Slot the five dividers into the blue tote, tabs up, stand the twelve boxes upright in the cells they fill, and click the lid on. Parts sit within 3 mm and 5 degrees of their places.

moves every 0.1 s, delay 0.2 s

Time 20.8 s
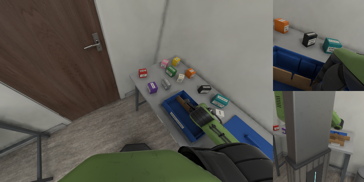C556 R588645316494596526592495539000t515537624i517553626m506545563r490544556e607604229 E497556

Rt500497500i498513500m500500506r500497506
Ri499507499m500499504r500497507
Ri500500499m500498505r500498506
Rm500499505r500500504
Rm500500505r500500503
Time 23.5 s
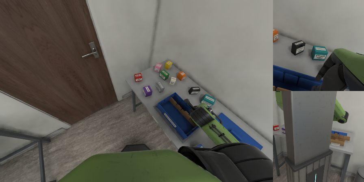C556 R588646315494596526592495539004t515533624i515561625m506543574r490540566e607604231 E497556

B472502436
B476501447
B482501461
R499500502 B490500478
hold
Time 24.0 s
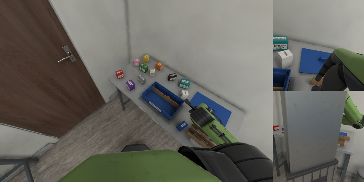C556 R589646316494596526592495540004t515533624i515561625m506543574r490540566e607604232 E497556

R498500503
R499500503
hold
hold
hold
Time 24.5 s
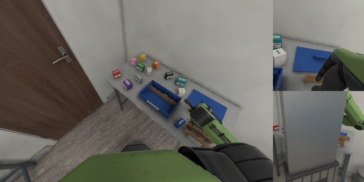C556 R588646316494596526592495539004t515533624i515561625m506543574r490540566e607604228 E497556

hold
R501500501499500499500t500499500i500501500
R506501499496497496500
R513502497492495492500
R523503495487492486500
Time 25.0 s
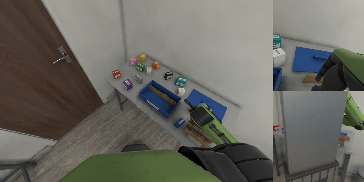C556 R589646316495597525592494540005t515533624i516561625m506543574r490540566e607604229 E497556

R530503495482490483500
R535504495479489482500
R536505495478489483500
R538505494477489484500
R539505492478490485500
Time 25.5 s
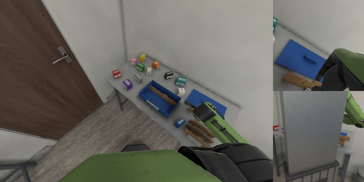C556 R604648312518598498581486557006t514532624i516561625m506543574r490540566e610601232 E497556

R534504493481493488500
R526503494485495492500
R514502497492497496500
R505500498497499498500
hold
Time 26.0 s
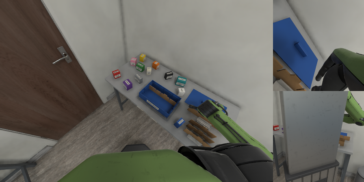C556 R621650307540587471570492571006t514532624i516561625m506543574r490540566e613598236 E497556

hold
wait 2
R500502500
R500509500e500509500
R499518500e500518500
R499525500e500525500
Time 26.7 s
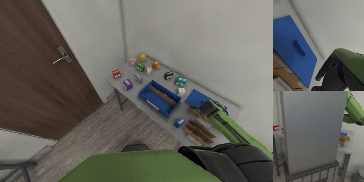C556 R622650307541587471569492572006t514532624i516561625m506543574r490540566e613598236 E497556

R499527501e499525500
R499526501e499525500
R499521500e500523501
R499512500e501514500
hold
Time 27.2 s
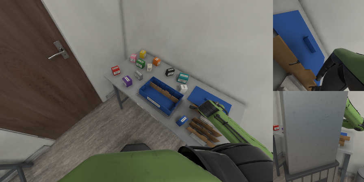C556 R622650307540587471569492572006t514532624i516561625m506543574r490540566e613598236 E497556

hold
R500500500
hold
hold
Rt500506500i500495500
hold
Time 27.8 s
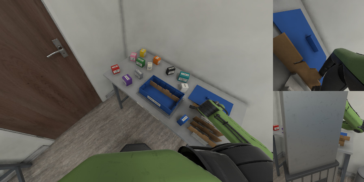C556 R621650307541587471569492572006t514532624i516561625m506543574r490540566e613598236 E497556

Ri501495500
Rt501505500i501495500
Rt501505500i501495500
Rt500505500i500495500
Rt500503499i500496499
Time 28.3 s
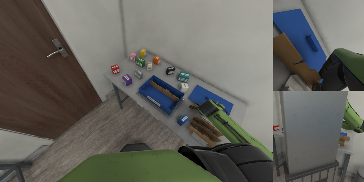C556 R622650307541587471569492572000t515539625i516555626m506543574r490540566e613598236 E497556

Rt501507497i501492497m500500498r500500498
Rt502510495i502490495m500500497r500500497
Ri502491496m500500497
Rt501512496i502489496m500500497r500500497
R500498500t501511497m500500497r500500497
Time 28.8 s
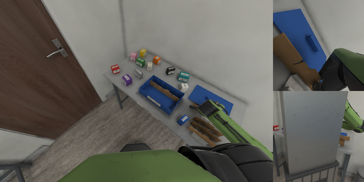C556 R621650307541587471569492572000t515540624i517554625m506543572r490540563e613598236 E497556

R500492500m500500497e500492500
R500484500m500500497r500500497e500483500
R500476500e501477500
R500472499m500500497r500501497e501474500
R500471500e502474501
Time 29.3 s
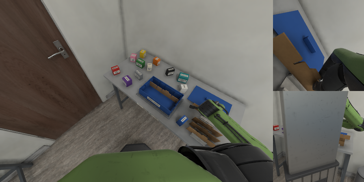C556 R621650307541586471569492572000t515541624i517554626m506544567r490540560e613599236 E497556

R500474500m500500497r500501498e501475500
R500475500e500476500
R500476500e501476500
R500477500m500501499r500501499e500476500
R500481500e499478499
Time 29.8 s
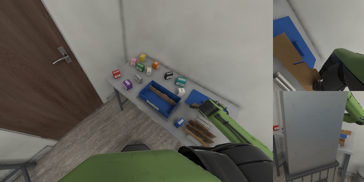C556 R621649307541586471569491571000t515541624i517554626m507544564r490542557e613599236 E497556

R500488499e499485499
R500496499
hold
hold
hold
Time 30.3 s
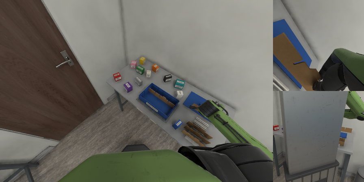C556 R622650307541587471569492572000t515541624i517554626m507545563r490542556e613598236 E497556

hold
B499500503
B497500510
B493500521
B489500533
R499499500 B485499544
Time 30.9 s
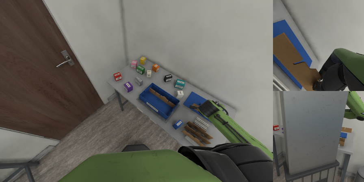C556 R621650307541587471569492572000t515541624i517554626m507545563r490542556e613598236 E497556

R499499500 B482499554
B479499562
R499500501 B477499569
B475498575
B473498580
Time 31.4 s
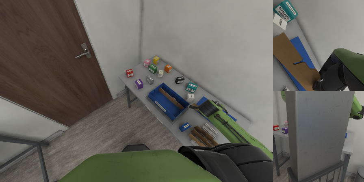C556 R621650307541587471569492572000t515541624i517554626m507545563r490542556e613598237 E497556

B472498582
B472498582
B473498583
B474498580
R500500501500499500500 B475498576
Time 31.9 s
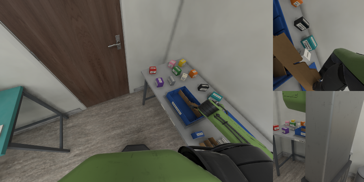C556 R621650307540587470569492572000t515541624i517554626m507545563r490542556e613598236 E497556

B477498569
B479499563
R500500499 B482499554
B485499545
B489499535
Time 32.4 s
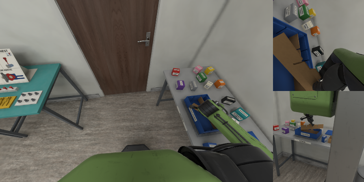C556 R621650308541587471569492572000t515541624i517554626m507545563r490542556e613598236 E497556

R500500500500501500500 B493499523
B497500511
R501501499
hold
R500500500
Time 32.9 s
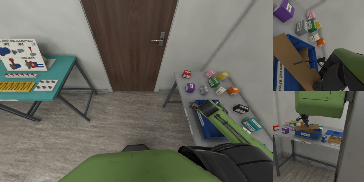C556 R621650307541587471569492571000t515541624i517554626m507545563r490542556e613598236 E497556

hold
hold
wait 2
E494499
E474495
E445490
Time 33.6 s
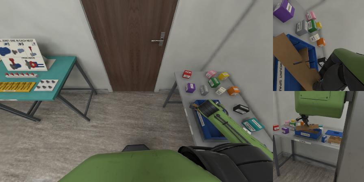C556 R621650307541587471569492571000t515541624i517554626m507545563r490542556e613598236 E497556

E422486
E419486
E439490
hold
hold
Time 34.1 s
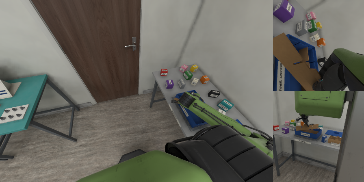C553 R595651338547587484545492589000t515541624i517554626m507545563r490542556e608599268 E480553

hold
hold
hold
hold
R501500507501494499500
R502500515501487499500
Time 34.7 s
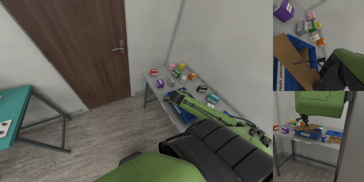C552 R586651345549587488538492592000t515541624i517554626m507545563r490542556e605599276 E475552

R502499523502479498500
R499500528502474498500
R496500530502470498500
R494501530501470499500
R492500527501470499500
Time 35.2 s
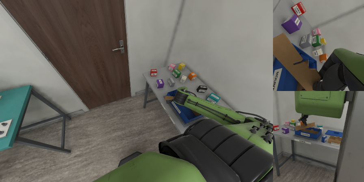C552 R587651358552585509502489599000t515541624i517554626m507545563r490542556e611588279 E475552

R490499525500470500500
R490499522500469500500
R491500519499470500500
R491501516499470500500
R492500513499470500500
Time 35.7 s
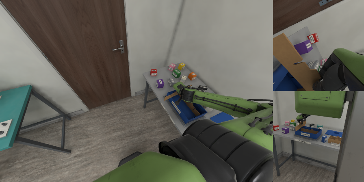C552 R583651371542584534451489587000t515541624i517554626m507545563r490542556e615573286 E475552

R494499509499470500500
R496499505498470500500
R498498500498471500500
R501497496498471500500
R506496491498470500500
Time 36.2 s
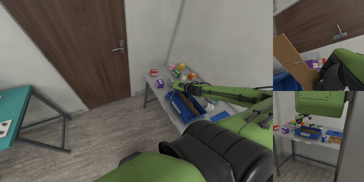C552 R580651376520585548414492550000t515541624i517554626m507545563r490542556e614563292 E475552

R510496486498470500500
R515496481499471501500
R519495477499471501500
R525495471499472502500
R528494466498473502500
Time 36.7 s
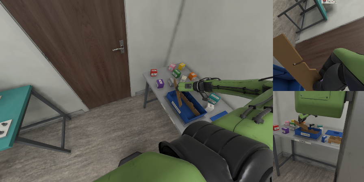C552 R586649369494586551400492501000t515541624i517554626m507545563r490542556e613558296 E475552

R526495467498478502500
R521496473499484502500
R512498483499491501500
hold
hold
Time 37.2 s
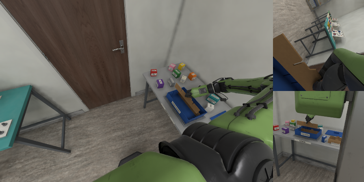C552 R597647356475586544406489468000t515541624i517554626m507545563r490542556e613556297 E475552

hold
hold
R500501500
R500505500e500506499
R500513500e500514499
R500520500e500521499
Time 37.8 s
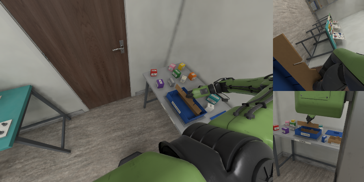C552 R597647356475586544406489467000t515541624i517554626m507545563r490542556e613557297 E475552

R500522501e500523500
R500517501e500518500
R500509500
hold
hold
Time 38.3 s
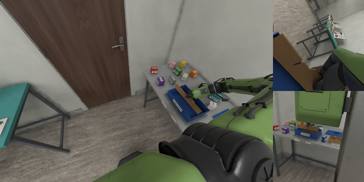C552 R597647356475586544406489467000t515541624i517554626m507545563r490542556e613556297 E475552

hold
hold
R500498500500501502500
R501497500499502503500
hold
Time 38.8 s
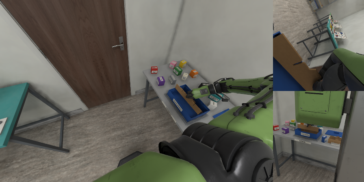C552 R597647355475586544406489467000t515541624i517554626m507545563r490542556e613556297 E475552

R500499500
hold
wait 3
R500501500
R500502500
R500503500
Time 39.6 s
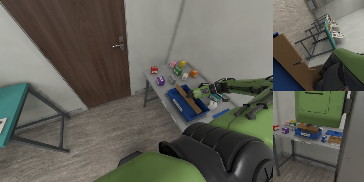C552 R597646355474586544406487469000t515541624i517554626m507545563r490542556e613557296 E475552

R500503500
R499503500t503510497r500501500e500504500
R499504500e500505500
R500505500e500506500
R500505500e500505500
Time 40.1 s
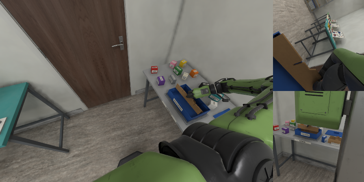C552 R597646355473586544406487469000t515540624i517553626m507545563r490543556e613557296 E475552

R500504500e500505500
R500504500e500505500
R500505500e500506500
R499505500e500506500
R499505500e500505500
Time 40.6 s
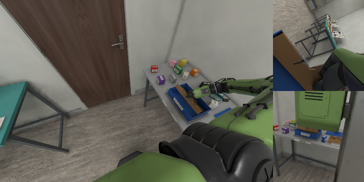C552 R597646355473586544406487469000t515540625i517553626m507545563r490543556e613557296 E475552

R500505500e500505500
R500504500e500505500
R500504500e500504500
R500503500e500504500
R500503499e500503500
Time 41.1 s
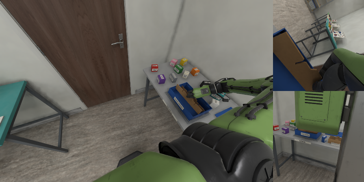C552 R597646355473586543406487469000t515540625i517553626m507545563r490543556e613557296 E475552

R500502499e500503500
R499502499e500502500
R500499500
hold
hold
